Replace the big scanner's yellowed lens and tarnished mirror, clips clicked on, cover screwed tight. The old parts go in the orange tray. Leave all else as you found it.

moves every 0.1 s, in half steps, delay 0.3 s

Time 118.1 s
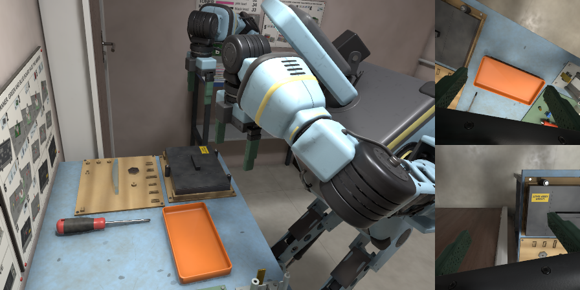C529 R495590494501600500549499413110e529546563 L520586404500600499548500412110e562561346

hold
R500496500 L500496500
R500484500e504482499 L500484500e495498503
R502468500e506464501 L500468502e493490508
R502456500e508452500 L502456502e496476509
R500448502e510450498 L502448500e498466511
R500448500500500502500e510450498 L500446500498500502500e500464510
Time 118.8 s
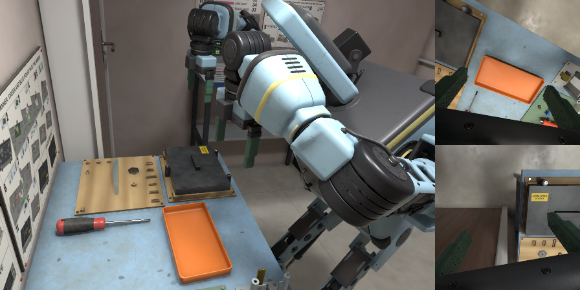C529 R495588494501600500549499413110e530544562 L520584404500600499548500412110e562561346

R500454500e508454498 L500454500e502464508
R500462500e506458501 L500462500e503464504
R500462500e506458501 L500462500e505462503
R500460500e506456499 L500462500e505460505
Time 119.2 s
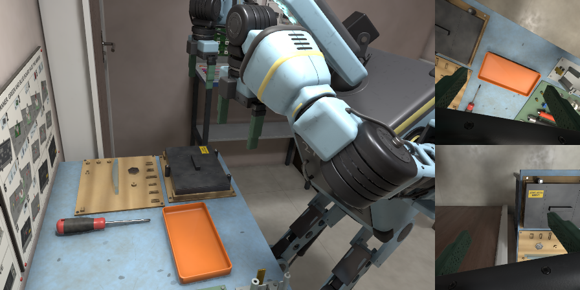C529 R495577494500600500549500413110e532534562 L520573404499600499548500412110e561554348

R500462500e506456499 L500462500e505462505
R500464500498500500500e506456501 L500462500e505462505
R500462500e504454501 L500462500e507460505
R500460500e504448497 L500462500e507458505
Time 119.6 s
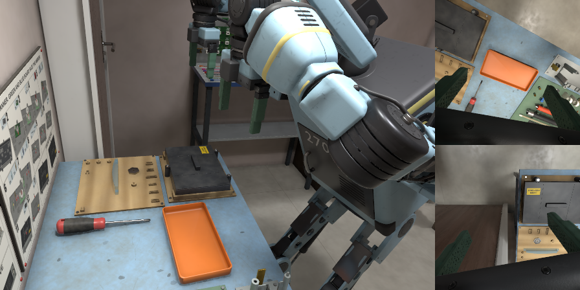C529 R495569494500600500549500413110e533524561 L520564404499600499548500412110e562546349

R498468498e501448496 L500470498e509462502
R498482498502500498500e497462496 L498484498502500498500e506476501
R498496498 L498498498e500494502
L498504498
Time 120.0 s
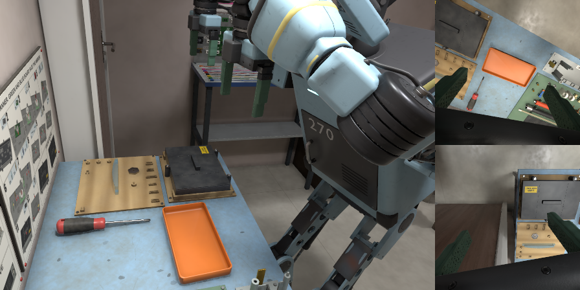C529 R495560494499600499549499413110e534514561 L520556404499600499548500412110e563537350

R500500500 L500500500
hold
hold
B500499499
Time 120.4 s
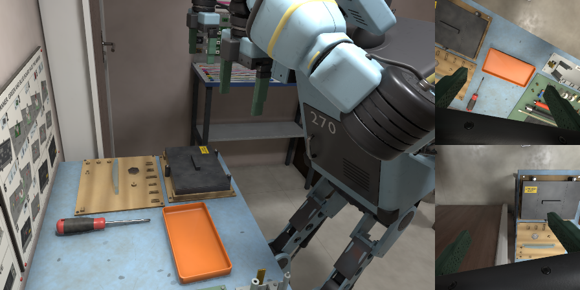C529 R495560494501600500549499413110e533509561 L519556404500600500548500412110e564535350

B502495495
B505488488
B508481481
B510474475
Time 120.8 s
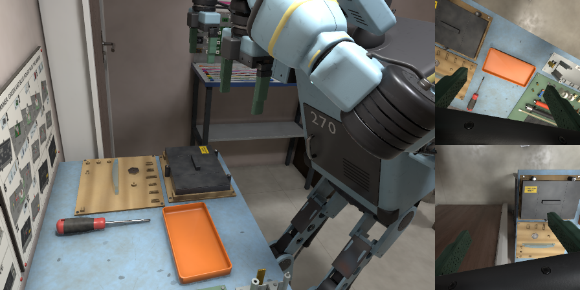C529 R495559494501600500549500413110e533509561 L519555404500600500548500412110e564535350

B512469471
B513467468
B513467467
B512468468
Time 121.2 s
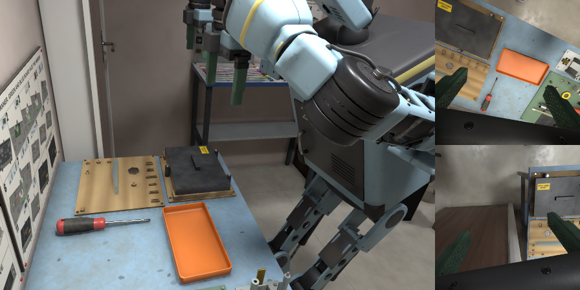C529 R490559508500600500543500410110e533509570 L509555416500600500542500409110e552535358

B511471471
B510476476
B508481482
B504489489
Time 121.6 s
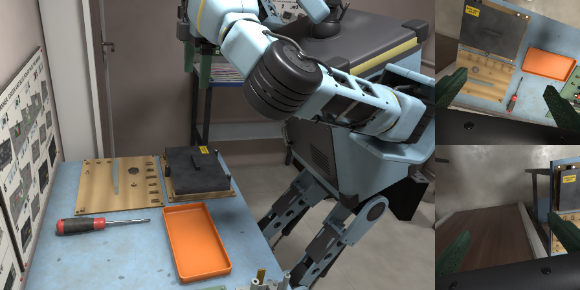C529 R484559529501600500534499406110e533509587 L494555437500600500534500406110e532535375

hold
hold
hold
hold
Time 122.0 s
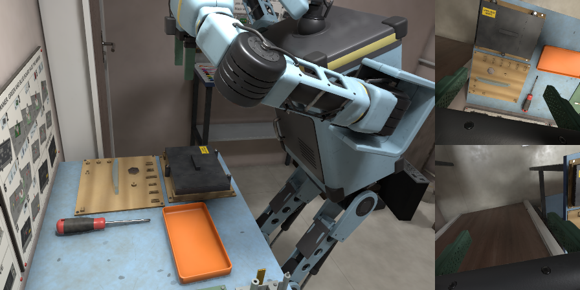C529 R482560541501600499530499405110e533509598 L487555448500600499529499404110e520535385

hold
hold
hold
hold
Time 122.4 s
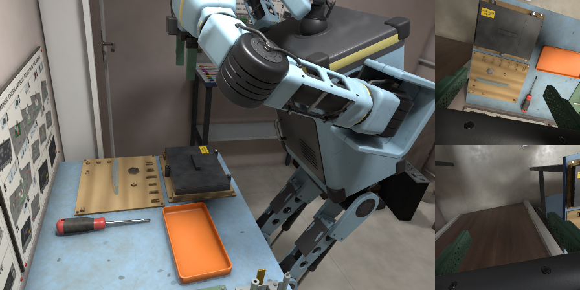C529 R482559540501600500530500405110e534509597 L488555446500600500529500404110e521535385

hold
hold
L484520481500500500460e508494480
L469540458500500500460e517490464
L455554440500500500460e521490455
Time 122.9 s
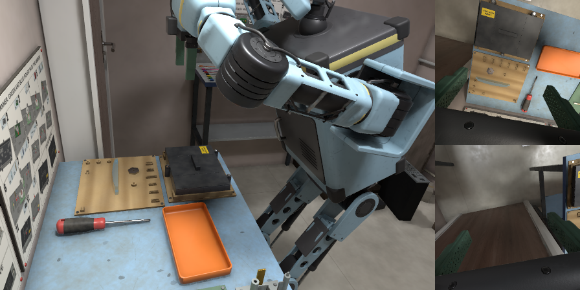C529 R482559540501600500530500405110e534509597 L488555447500600500529500404110e521535385

Re500498500 L449562433500500500462e526486458
L446566430e519500463
L446564430e508520472
L446564430e505534474
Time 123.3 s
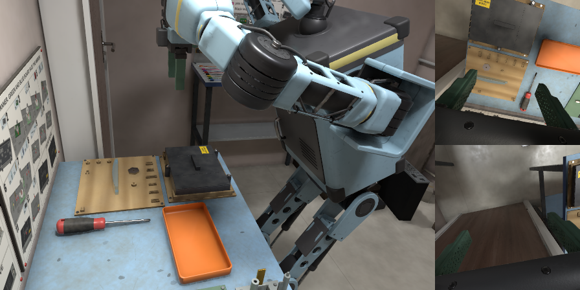C529 R482559540500600500530499405110e534509598 L482562439500600499529499404077e524533379

L447566432500502500500
L444566430
L447566432
L446566430
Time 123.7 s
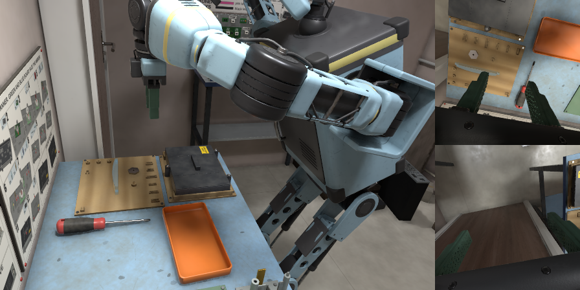C529 R482559540501600500530499405110e534509598 L470576424500600500529499404054e526536373

L447564432
L447566432
L447568433
L453576442
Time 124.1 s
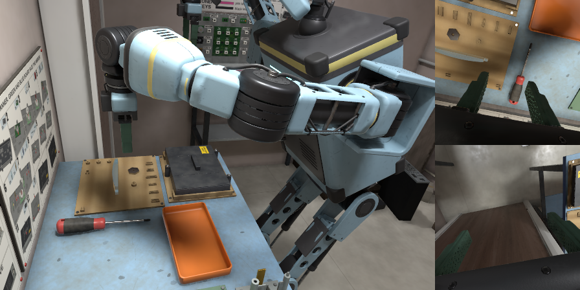C529 R482559540500600500530499405110e534509597 L458591409501600500528500404054e525545371

L464584456
L481578477
L495564495
L500536502
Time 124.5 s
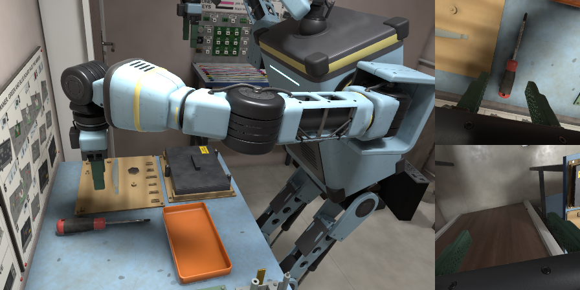C529 R482559540500600500530500405110e534509597 L447606395501600500528500404054e522553375

hold
hold
L500500500
hold
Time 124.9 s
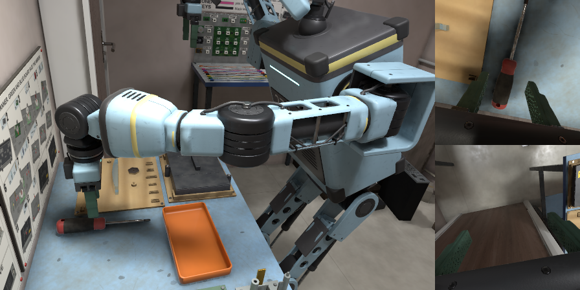C529 R482559540501600500530500405110e534509597 L445619392500600500528500404054e521560377

R498502500
R494502501498500502500
R488504501499498506500
R482506502498498511500
R476508503499498515500e505504505
R470510504497496517500e506504507
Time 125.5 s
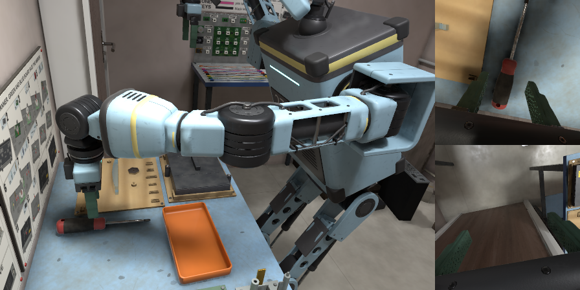C529 R482559540500600499530499405110e534510598 L445619392500600500528500404054e521560377

R464510504496494521500e506508507
R458510503497494523500e504512509
R453508502498494527500e504514509
R447504501496490531500e505516513
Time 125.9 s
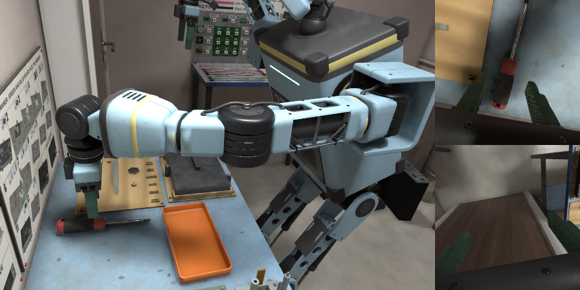C529 R477561541490600498532501405110e534511599 L445619392500600500528500404054e521560377

R445504501497486533500e505518515
R445502499497486535500e505520515
R442498496498482537500e505522515
R443492490497480542500e505524515
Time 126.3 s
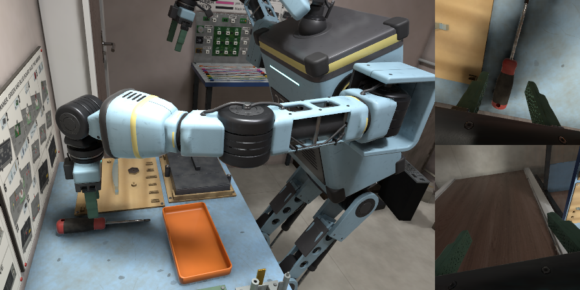C529 R467563541471596494537506407110e535514601 L445619392500600500528500404054e521560377

R446486485497476544500e505526515
R451482480499472545500e505528515
R455478473502470547500e503530516
R462474463502466549500e501532514
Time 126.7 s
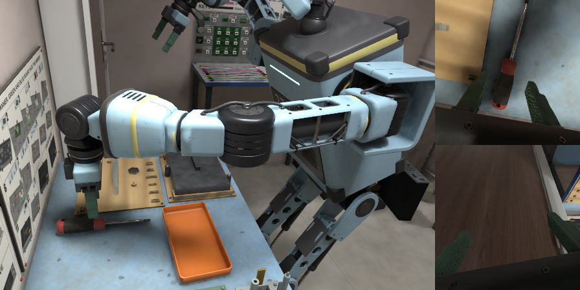C529 R454563540447584487546515412110e536518604 L445619392500600500528500404054e521560377

R472468457502462551500e503532516
R481462451503458554500e501538516
R490452445506454558500e499542516
R500444443509452561500e493550514
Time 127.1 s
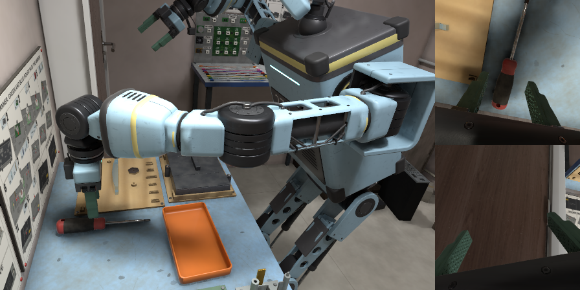C529 R445558534427562473556533424110e536524607 L445619392500600500528500404054e521560377

R508432443512452569500e491558516
R515422446515452579500
R522420450518456586500
R533420452522460594500
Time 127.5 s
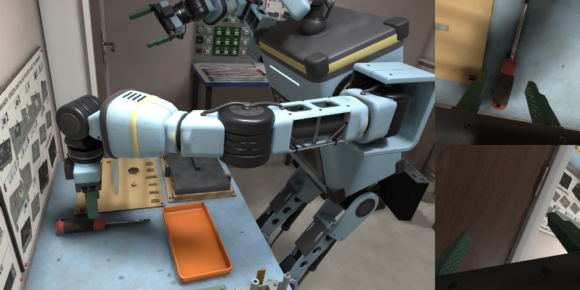C529 R443548522420531448558561446110e536532610 L445619392500600500528500404054e521560377

R545430452525462597500
R555442452523466601500
R565456448524468605500
R572474444524472605500e448562478
